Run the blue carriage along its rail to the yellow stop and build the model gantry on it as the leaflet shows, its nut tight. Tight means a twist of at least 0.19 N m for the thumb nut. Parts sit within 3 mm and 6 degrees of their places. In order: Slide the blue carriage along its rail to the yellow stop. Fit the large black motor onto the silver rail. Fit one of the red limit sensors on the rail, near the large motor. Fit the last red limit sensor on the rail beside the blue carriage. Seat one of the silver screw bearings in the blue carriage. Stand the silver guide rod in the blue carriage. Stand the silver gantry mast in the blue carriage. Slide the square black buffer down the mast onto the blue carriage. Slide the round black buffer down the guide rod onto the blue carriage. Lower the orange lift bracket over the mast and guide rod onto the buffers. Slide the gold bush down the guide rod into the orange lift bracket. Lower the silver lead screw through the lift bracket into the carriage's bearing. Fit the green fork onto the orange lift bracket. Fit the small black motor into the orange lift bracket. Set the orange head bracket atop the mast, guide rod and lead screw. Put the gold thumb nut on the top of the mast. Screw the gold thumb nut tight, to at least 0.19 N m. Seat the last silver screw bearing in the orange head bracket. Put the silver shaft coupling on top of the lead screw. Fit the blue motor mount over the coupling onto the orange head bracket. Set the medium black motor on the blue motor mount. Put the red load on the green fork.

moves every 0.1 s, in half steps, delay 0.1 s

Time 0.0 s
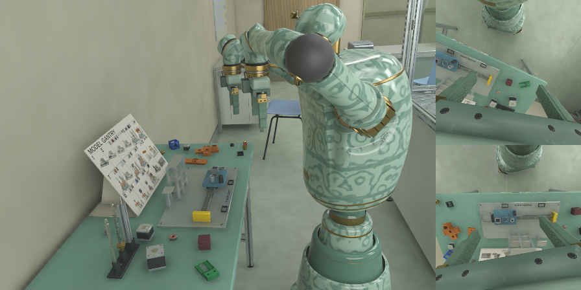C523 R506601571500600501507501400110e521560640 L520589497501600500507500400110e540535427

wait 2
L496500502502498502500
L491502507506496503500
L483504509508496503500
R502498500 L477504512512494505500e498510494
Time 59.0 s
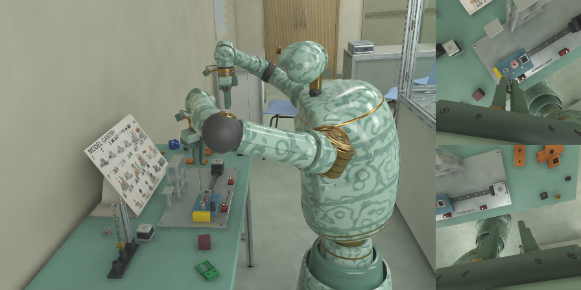C523 R500610610500600500514500599036e548586655 L471631522488598517580499560009e495575441

L498512498
L500512498
L502510500
L502508500500500500500
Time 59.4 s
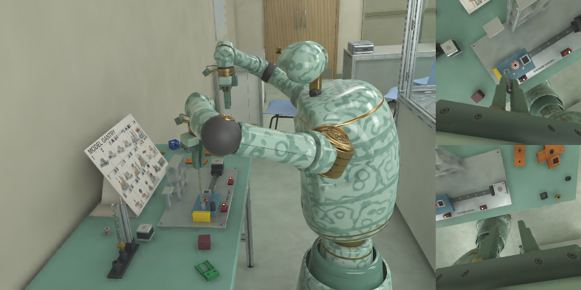C523 R500610610500600500514500599036e548586655 L471634522488598517580499560009e494577441

hold
hold
hold
L500504500
L500508500
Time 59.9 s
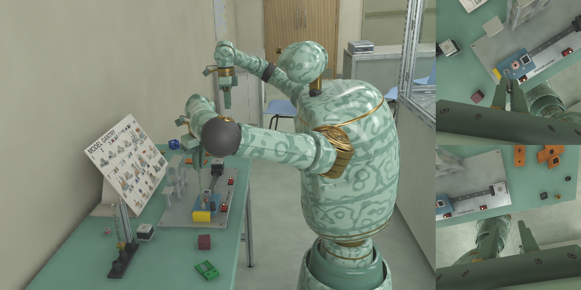C523 R500610610500600500514500599036e548586655 L471635522488598517580499560009e494577441

L500512500
L502512500
L502510500
L502506500
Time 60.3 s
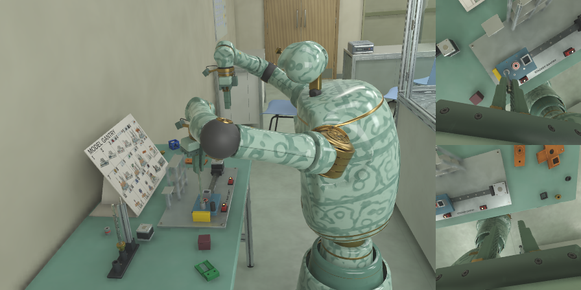C523 R500610610500600500514500599036e548586655 L471638522488598517580499560009e493579441

hold
hold
L500500500500500498510
L500500498500500498509
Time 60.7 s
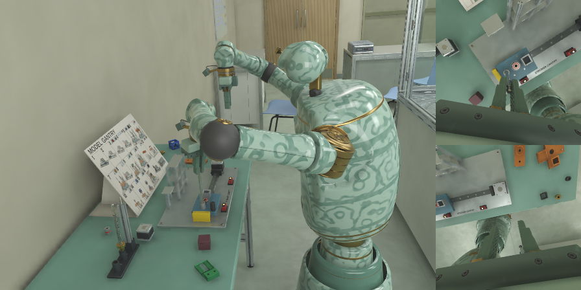C523 R500610610500600500514500599036e548586655 L471639522488598517580499560009e493579441

hold
L502500500
L502494500
L504484498
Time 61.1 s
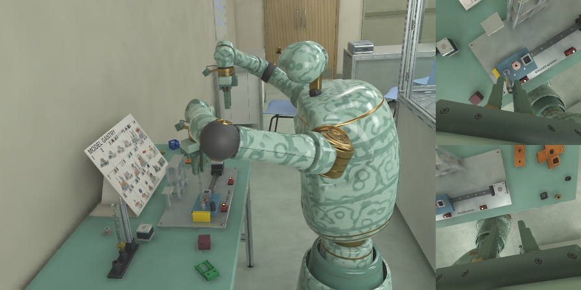C523 R500610610500600500514500599036e548586655 L471639522489598517580498560018e493579441

L503470494
L505456492
L497446484500496500500
L480444474500490500500
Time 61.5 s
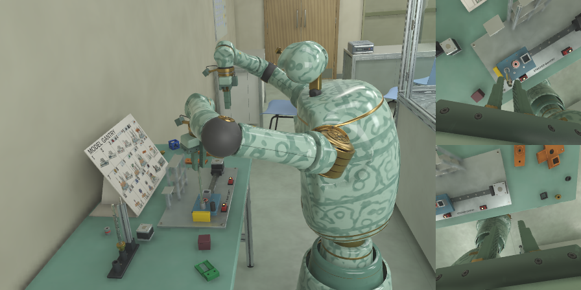C523 R500610610500600500514500599036e548586655 L471634521489598517580498561018e495577440

L457454461500480500524
L429466448500470500500
L413478437500464500500
L404490432500460500500
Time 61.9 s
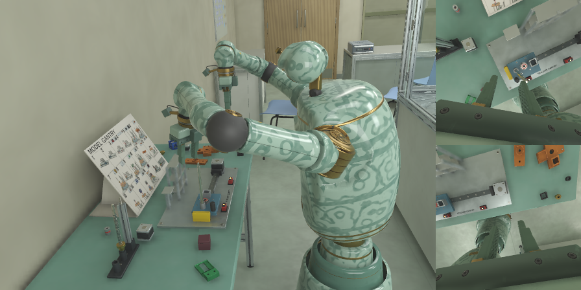C523 R500610610500600500514500599036e548586655 L461623512487598516570498572042e498573437

L402500432498458502500
L404510432498458502500
L406518434498460502500
L406526434498462502500
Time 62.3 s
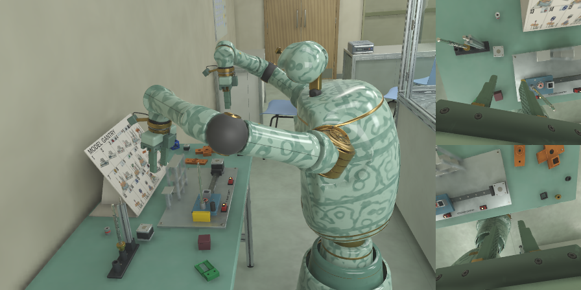C523 R500610610500600500514500599036e548586655 L440623497483598510545498590042e497575436

L417530441500466502500
L432530453500472502500
L453526466498480502500
L474518482498488502500
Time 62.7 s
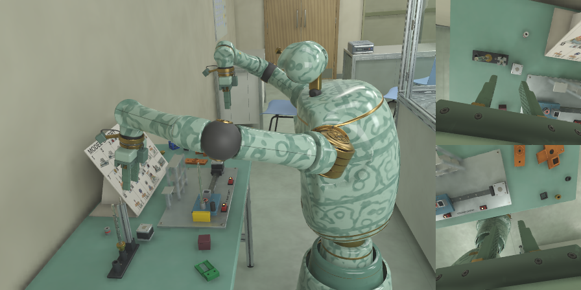C523 R500610610500600500514500599036e548586655 L422629484481598506520498598042e493580441

L487510491
hold
L500500500
hold
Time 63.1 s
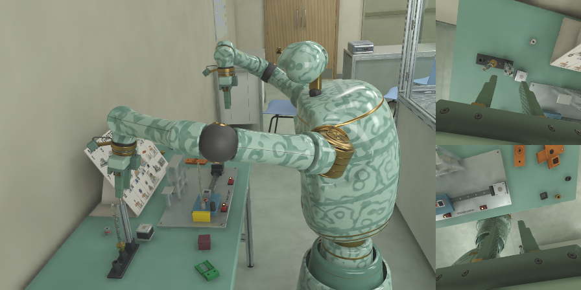C523 R500610610500600500514500599036e548586655 L418632481480598504515499599042e492581442

hold
L498506502500498500500
L496514502
L492526503
L490536503498500502500
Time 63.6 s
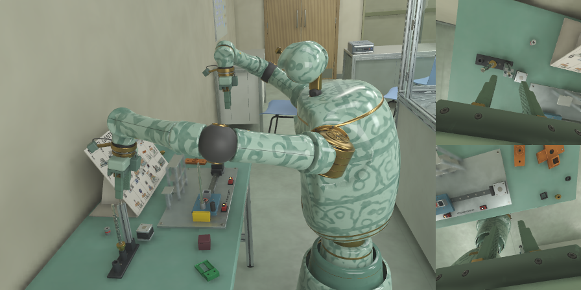C523 R500610610500600500514500599036e548586655 L418633482480598504514499599042e492582443

L490542503
L492544503
L492536501
L494528500
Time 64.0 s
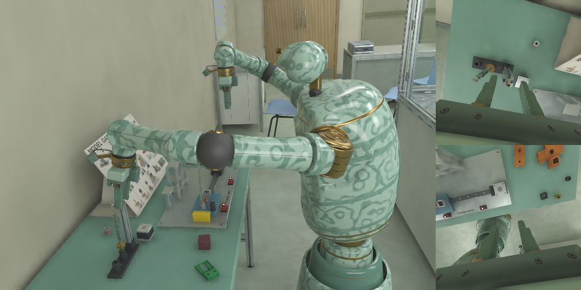C523 R500610610500600500514500599036e548586655 L415643482480598503514500599042e490587444

L498516500
L500508500
hold
hold
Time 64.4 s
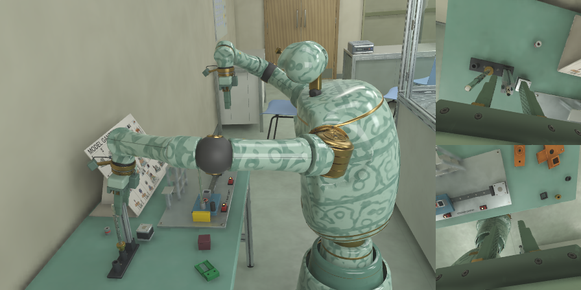C523 R500610610500600500514500599036e548586655 L415647482479598503514500599042e489590444

L500498500500500500468
hold
hold
hold
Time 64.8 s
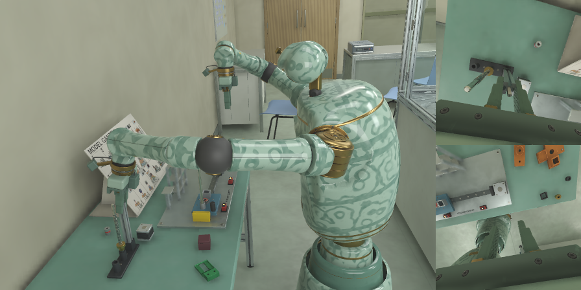C523 R500610610500600500514500599036e548586655 L414647483479598503514500599019e489590445

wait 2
R502510506500508504516 L502492500
R503524514503518510500 L502484500
R506544528505532518500 L502472500
R507562540508544523500 L504462502
